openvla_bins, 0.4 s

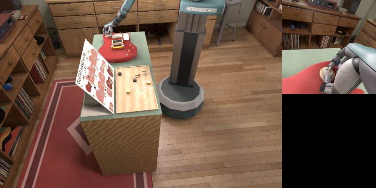R -300 -509 1646, -22 87 43, -82 -41 41, 7, tips 16 31 106, 18 62 108, 6 44 63. Base. Camera 1728, -2 -69 -72

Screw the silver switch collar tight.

128 128 128 114 132 146 0 128 125 129 128 132 130 128 128 128 128 128 128
